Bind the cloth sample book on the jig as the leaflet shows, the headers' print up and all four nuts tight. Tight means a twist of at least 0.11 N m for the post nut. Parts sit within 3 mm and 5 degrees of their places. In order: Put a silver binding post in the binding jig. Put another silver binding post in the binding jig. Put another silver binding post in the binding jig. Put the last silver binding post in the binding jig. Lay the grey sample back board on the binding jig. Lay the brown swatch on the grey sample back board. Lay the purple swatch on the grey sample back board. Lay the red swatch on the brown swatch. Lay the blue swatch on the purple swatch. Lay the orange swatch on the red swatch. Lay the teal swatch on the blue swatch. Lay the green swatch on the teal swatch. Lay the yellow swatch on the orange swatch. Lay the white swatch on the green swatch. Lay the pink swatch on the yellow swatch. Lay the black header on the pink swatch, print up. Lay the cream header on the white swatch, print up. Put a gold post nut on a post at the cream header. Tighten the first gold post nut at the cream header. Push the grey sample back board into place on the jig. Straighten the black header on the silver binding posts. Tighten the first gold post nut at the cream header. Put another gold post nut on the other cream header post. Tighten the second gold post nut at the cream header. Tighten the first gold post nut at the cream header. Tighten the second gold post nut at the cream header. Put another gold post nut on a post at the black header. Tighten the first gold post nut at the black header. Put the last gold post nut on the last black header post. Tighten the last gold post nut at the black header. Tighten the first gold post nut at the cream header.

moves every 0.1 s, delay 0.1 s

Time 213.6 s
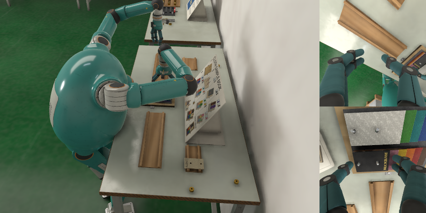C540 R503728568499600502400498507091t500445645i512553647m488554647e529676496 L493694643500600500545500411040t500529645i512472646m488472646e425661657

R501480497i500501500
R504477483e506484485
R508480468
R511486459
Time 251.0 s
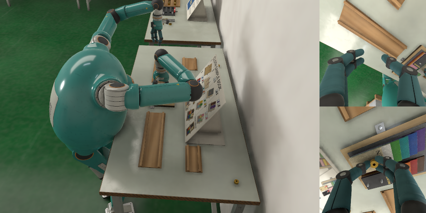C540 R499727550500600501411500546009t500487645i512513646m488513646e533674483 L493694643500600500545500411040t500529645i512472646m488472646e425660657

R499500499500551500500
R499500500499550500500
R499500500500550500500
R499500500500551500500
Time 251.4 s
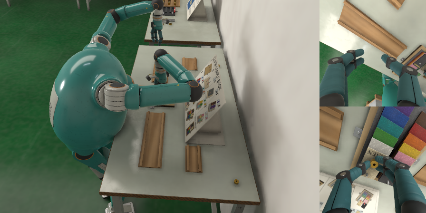C540 R499727550501600500468500595009t500487645i512513646m488513646e533675483 L493694643500600500545500411040t500529645i512472646m488472646e425660657

R499500501500550500500e500498502
R499500501500550500500
R499500501500551500500
R499500501500551500500
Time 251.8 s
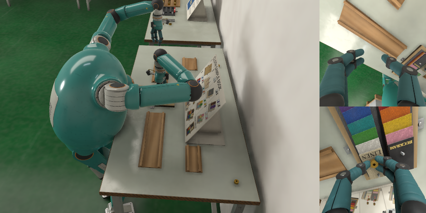C540 R499727550501600500542500591009t500487645i512513646m488513646e533675484 L493694643500600500545500411040t500529645i512472646m488472646e425661657

R499500501500550500500
R499501502500550500500
R500501502500551500500
R500500501500551500500
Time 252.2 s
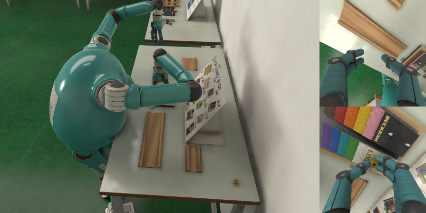C540 R498727550501600499594500535009t500487645i512513646m488513646e532676485 L493694642500600500545500411040t500529645i512472646m488472646e425660657

R501500501500550500500
R501500501500550500500e500499500
R501500501500544500500
R501500501500534500500
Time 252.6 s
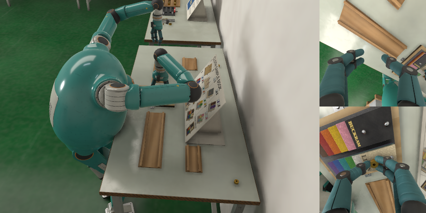C540 R499727551500600499592500461009t500487645i512513646m488513646e532677485 L493694643500600500545500411040t500529645i512472646m488472646e425660657

R501500500500521500500
Ri500491497
hold
hold
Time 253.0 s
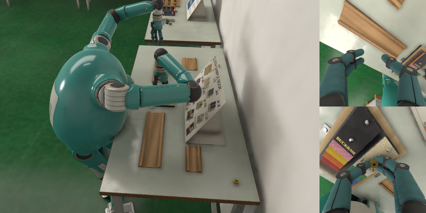C540 R499727551500600499573500432009t500487645i512513646m488513646e532677485 L493694643500600500545500411040t500529645i512472646m488472646e425660657

hold
R500499500
R500498500
hold
R500498500
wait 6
R499498500
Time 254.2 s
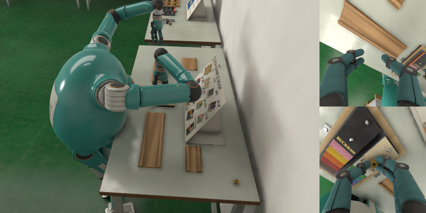C540 R499726551500600499574500432009t500487645i512513646m488513646e532677485 L493694643500600500545500411040t500529645i512472646m488472646e425660657

hold
hold
hold
Rt500504498i500495498m500497499
Rt500501500i500499500m500499500
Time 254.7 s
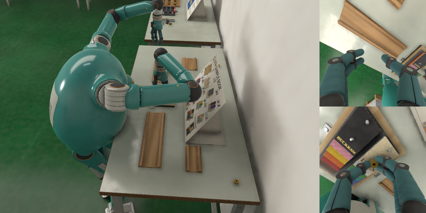C540 R499726551500600499574500432009t500487645i512513646m488513646e532677485 L493694643500600500545500411040t500529645i512472646m488472646e425660657

Rt500499500i500502500m500502500
R500499500t500498500i500503500m500503500
Rt500496500i500504500m500504500
hold
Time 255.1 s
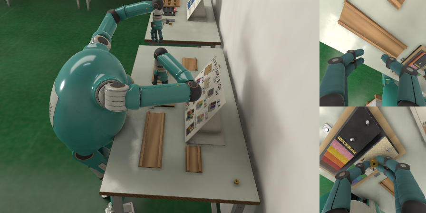C540 R499726551500600499574500432013t500485645i512515647m488516646e532677485 L493694643500600500545500411040t500529645i512472646m488472646e425660657

hold
Rt500498500
R500500500500495500500i500501500
R500500500500485500500
R499501499500471500500
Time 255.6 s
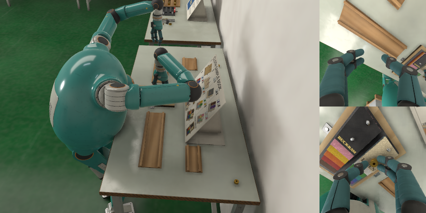C540 R499726551500600499576500435019t500481645i512518647m488518647e532677485 L493694643500600500545500411040t500529645i512472646m488472646e425660657

R499501499500459500500
R499500499500452500500
R500500499500450500500
R500500498500449500500
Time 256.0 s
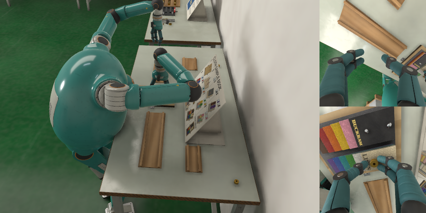C540 R498726551500600499599500486020t500481645i512518647m488518647e532677485 L493694643500600500545500411040t500529645i512472646m488472646e425660657

R500500498500449500500e501496497
R500500499500450500500e501495497
R500500499500450500500
R500500499500449500500
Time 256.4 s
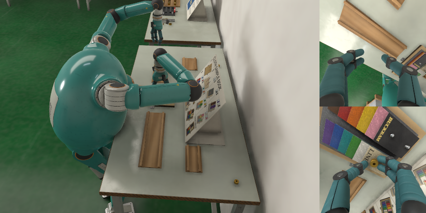C540 R498726550501600500581499558020t500481645i512518647m488518647e532675484 L493694643500600500545500411040t500529645i512472646m488472646e425660657

R501500499500449500500
R501499499500450500500
R501499500500450500500
R502500500500450500500
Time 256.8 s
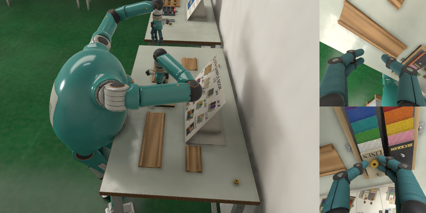C540 R499726550501600500517499598020t500481645i512518647m488518647e533675484 L493694643500600500545500411040t500529645i512472646m488472646e425660657

R502501501500449500500
R501501501500449500500
R501500500500450500500
R501500500500450500500
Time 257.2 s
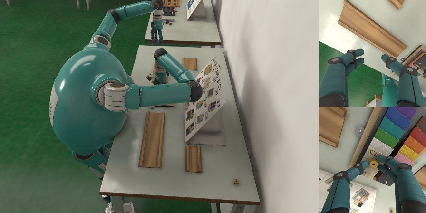C540 R499726550500600501444499583020t500481645i512518647m488518647e533675483 L493694643500600500545500411040t500529645i512472646m488472646e425660657

R502500501500450500500e500496500
R501500501500449500500e500495501
R501500501500449500500
R500500501500449500500
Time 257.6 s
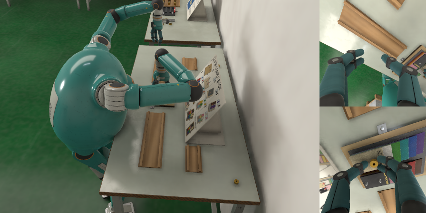C540 R500726550499600501402499521020t500481645i512518647m488518647e533674483 L493694643500600500545500411040t500529645i512472646m488472646e425660657

R500500501500450499500
R500500502500450499500
R500500502500450500500
R500500501500449500500
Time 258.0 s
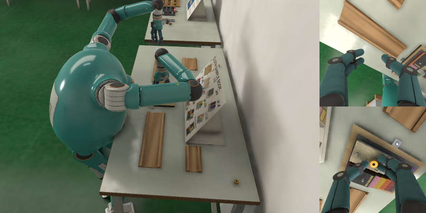C540 R500726551500600500415500447020t500481645i512518647m488518647e533674484 L493694643500600500545500411040t500529645i512472646m488472646e425660657

R499500501500449500500
R498500501500450500500
R499500501500450500500
R499500501500456500500e500496501
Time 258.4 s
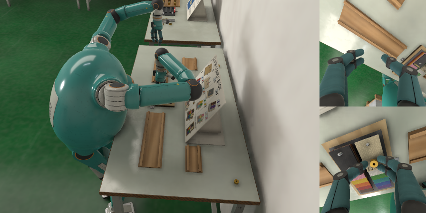C540 R499726551499600500476500403020t500481645i512518647m488518647e533674484 L493694643500600500545500411040t500529645i512472646m488472646e425660657

R499500500500465500500
R499500500500478500500
R500500500500491500500
R500500500500498500500
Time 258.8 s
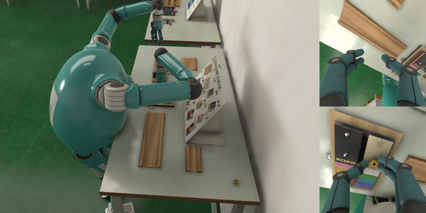C540 R499726551499600499528499404020t500481645i512518647m488518647e532673485 L493694643500600500545500411040t500529645i512472646m488472646e425660657

hold
Rt500505500i500494500m500495500
hold
Rt500505500m500495500
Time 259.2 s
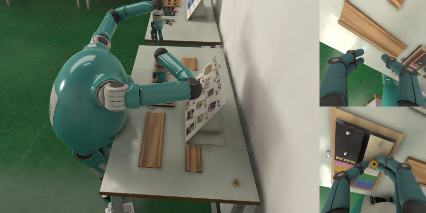C540 R499726551499600499530499405016t500483645i512516647m488517647e532673485 L493694643500600500545500411040t500529645i512472646m488472646e425660657

Rt500501499i500499499m500499499
Rt500505498i500496498m500496498
Rt500508496i500493497m500493497
R500500500500506500500i500493497
R500500500500516500500t500509496i500491497m500491497
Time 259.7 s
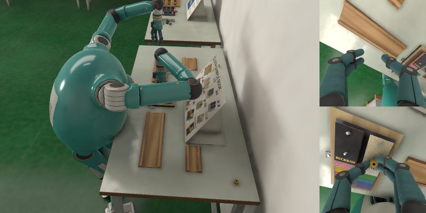C540 R499726551499600499529499404011t500486645i512514646m488515646e532673485 L493694643500600500545500411040t500529645i512472646m488472646e425660657

R501500500500528500500i500492497
R501500500500541500500m500493498
R501500500500548500500
R501500500500550500500
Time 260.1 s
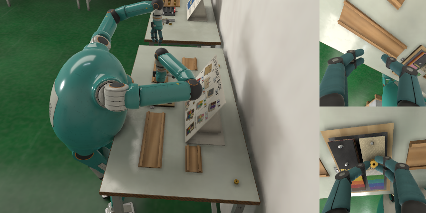C540 R499726551499600500480499402009t500487644i512512646m488513646e532674485 L493694643500600500545500411040t500529645i512472646m488472646e425660657

R501500499500550500500
R501500499500550500500e501498498
R501500499500551500500
R500500499500551500500
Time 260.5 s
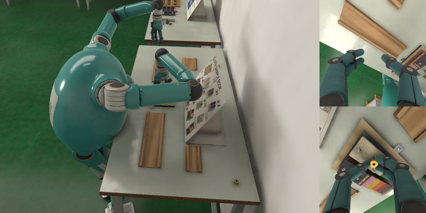C540 R500727551499600500418499443009t500487644i512512646m488513646e533674484 L493694643500600500545500411040t500529645i512472646m488472646e425660657

R500500499500550500500
R500500498500550500500
R499499498500551500500
R499499499500551500500
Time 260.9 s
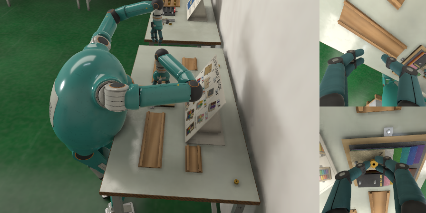C540 R500727550500600501401499517009t500487644i512512646m488513646e533675483 L493694643500600500545500411040t500529645i512472646m488472646e425660657

R499500499500550500500
R498500499500550500500e499498501
R498500499500551500500e499497501
R498500500500551500500
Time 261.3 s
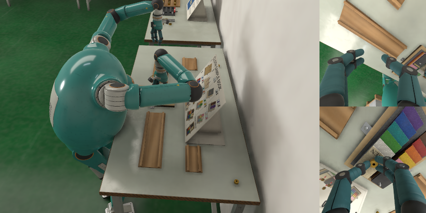C540 R499726550501600501441500581009t500487644i512512646m488513646e533675483 L493694643500600500545500411040t500529645i512472646m488472646e425660657

R499500500500550501500
R499500500500550501500
R499500500500550500500
R499500501500550500500
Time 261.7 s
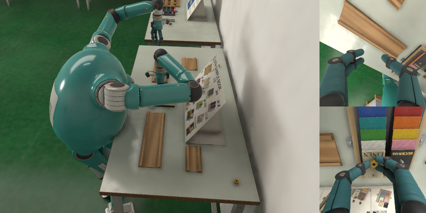C540 R499727550501600500513499599009t500487644i512512646m488513646e533675483 L493694643500600500545500411040t500529645i512472646m488472646e425660657

R499500501500551500500
R499500501500551500500
R499500502500550500500e500499503
R499500502500550500500e500498503
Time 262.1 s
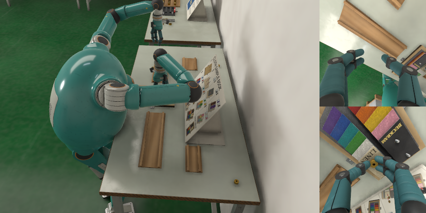C540 R499727550501600500579499562009t500487644i512512646m488513646e532677484 L493694643500600500545500411040t500529645i512472646m488472646e425660657

R500500502500551500500
R500500501500551500500
R500500501500551500500
R500500501500550500500
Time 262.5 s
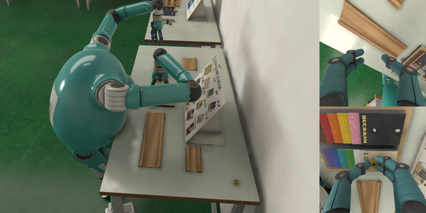C540 R498727551500600499599499490009t500487644i512512646m488513646e532677485 L493694642500600500545500411040t500529645i512472646m488472646e425660657

R500500501500544500500
R501500501500535500500
R501500501500522500500
R500500501500509500500
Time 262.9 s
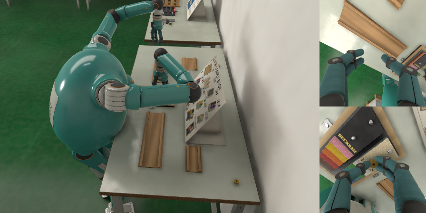C540 R499727551500600499576499435009t500487644i512512646m488513646e532678486 L493694643500600500545500411040t500529645i512472646m488472646e425660657

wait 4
Rt500504499i500497499m500496499
Rt500501500i500499500m500499500
Rt500498500i500502500m500502500
Rt500497500i500503500m500503500
Ri500503500m500503500
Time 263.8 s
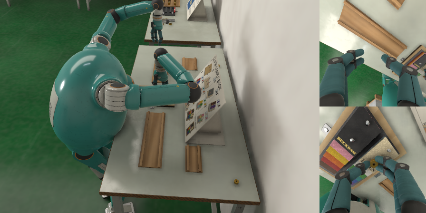C540 R499727551500600499574499432011t500486645i512513646m488514647e532678486 L493694642500600500545500411040t500529645i512472646m488472646e425660657

hold
hold
hold
R500500500500495500500
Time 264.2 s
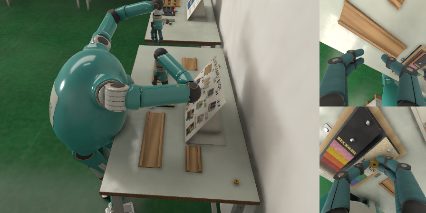C540 R499727551500600499574499432016t500483645i512516646m488517647e532678486 L493694643500600500545500411040t500529645i512472646m488472646e425660657

R500500499500485500500
R499500499500471500500
R499500499500459500500e500495499
R499500499500452500500e501494499
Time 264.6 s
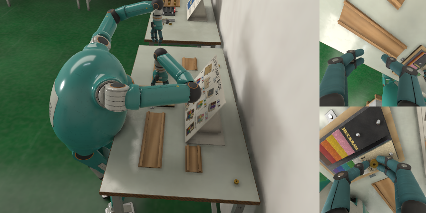C540 R498727551500600499591500459016t500483645i512516646m488517647e532678486 L493694643500600500545500411040t500529645i512472646m488472646e425660657

R500500499500450500500
R500501499500450500500t500499500i500501500m500501500
R500499499500450500500
R500500498500449500500
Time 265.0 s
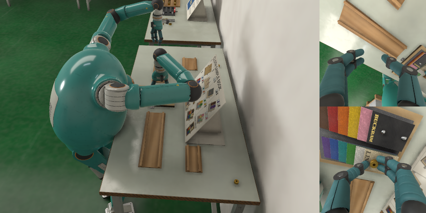C540 R498727551501600499594499533017t500483645i512517647m488518647e532676485 L493694643500600500545500411040t500529645i512472646m488472646e425660657

R501500498500449500500t500499500i500501500
R501500499500450501500
R501500499500450500500t500499501i500501500
R501500499500449500500t500499501
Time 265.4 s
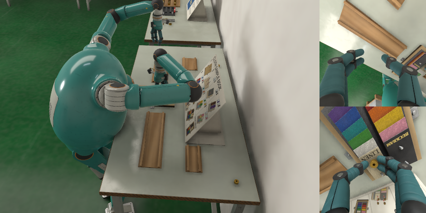C540 R499727550501600500545500589019t500482645i512518647m488518647e533676484 L493694643500600500545500411040t500529645i512472646m488472646e425660657

R501500500500449500500
R501500500500450500500e500495499
R501500500500450500500
R501499501500450500500
